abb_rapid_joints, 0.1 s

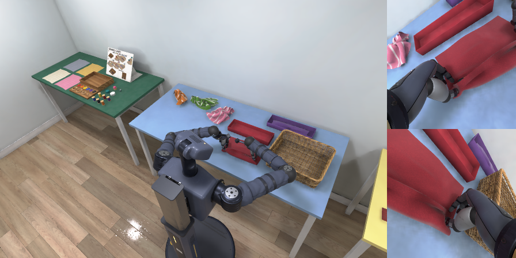R joints 88 35 -96 101 58 -81 66, 564 -140 24, -17 -17 -97, 99 0 -17, 7, tips 15 31 124, 15 63 125, 6 44 74, -10 40 66, -22 39 59. L joints 61 34 -63 107 49 -86 67, 539 83 26, -17 -17 -97, -99 0 17, 7, tips 15 -31 124, 16 -63 125, 6 -44 74, -10 -41 66, -21 -39 60. Torso joints 580. Base. Camera -466 -513 1336, 55 48 -69, 58 -81 -10
T_ROB_R: MoveAbsJ [88.3,34.6,-95.9,100.9,58.4,-81.1,66.3], vmax, fine, tool0;
T_ROB_R: g_MoveTo 7.2;
T_ROB_R: Set_thumb [15.0,31.0,123.9];
T_ROB_R: Set_index [15.3,62.6,125.0];
T_ROB_R: Set_middle [6.2,43.8,74.3];
T_ROB_R: Set_ring [-10.3,40.4,65.8];
T_ROB_R: Set_little [-21.7,39.1,59.5];
T_ROB_L: MoveAbsJ [61.4,33.8,-62.6,107.2,49.0,-86.4,66.5], vmax, fine, tool0;
T_ROB_L: g_MoveTo 7.2;
T_ROB_L: Set_thumb [14.9,-31.0,124.3];
T_ROB_L: Set_index [15.6,-62.8,125.3];
T_ROB_L: Set_middle [6.4,-43.6,74.2];
T_ROB_L: Set_ring [-9.7,-40.6,65.7];
T_ROB_L: Set_little [-21.4,-39.3,59.7];
Set_torso [579.7];
Set_base [0.0,0.0,0.0];

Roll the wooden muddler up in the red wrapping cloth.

T_ROB_R: MoveAbsJ [88.2,34.0,-95.8,99.5,58.6,-80.8,65.5], vmax, fine, tool0;
T_ROB_R: g_MoveTo 8.0;
T_ROB_R: Set_thumb [14.9,30.8,123.9];
T_ROB_R: Set_index [14.8,63.1,125.0];
T_ROB_R: Set_middle [6.1,43.7,74.8];
T_ROB_R: Set_ring [-10.3,40.3,65.8];
T_ROB_R: Set_little [-21.4,39.1,59.6];
T_ROB_L: MoveAbsJ [61.5,33.6,-62.5,105.6,49.1,-85.6,65.4], vmax, fine, tool0;
T_ROB_L: g_MoveTo 7.1;
T_ROB_L: Set_thumb [14.8,-31.1,124.3];
T_ROB_L: Set_index [15.3,-63.1,125.3];
T_ROB_L: Set_middle [6.4,-43.6,74.4];
T_ROB_L: Set_ring [-9.7,-40.6,65.9];
T_ROB_L: Set_little [-21.2,-39.3,59.7];
